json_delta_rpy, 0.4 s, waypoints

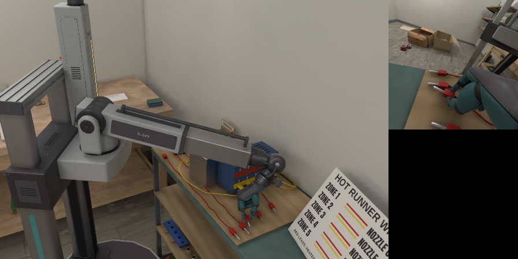R 655 -142 886, 7 -30 -95, -98 -21 0, 0, tips 16 39 122, 17 64 123, 6 34 80, -8 29 68, -16 30 59. Base. Camera 555 -1292 1884, -8 87 -48, 99 10 1

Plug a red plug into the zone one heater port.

{"arm": {"position": {"x": -17.4, "y": 0.4, "z": 11.3}, "rotation": {"roll": 0.0, "pitch": 0.1, "yaw": 0.0}, "thumb": {"thumb_x": 2.9, "thumb_y": 23.0, "thumb_z": -10.4}, "index": {"index_x": 2.3, "index_y": -19.8, "index_z": -5.1}, "middle": {"middle_x": 0.9, "middle_y": -1.1, "middle_z": -5.0}, "ring": {"ring_x": 0.0, "ring_y": -0.5, "ring_z": -4.0}, "little": {"little_x": -0.2, "little_y": 1.6, "little_z": -2.2}}, "base": {"forward": 0.1, "left": 0.1, "turn_left": 0.0}}
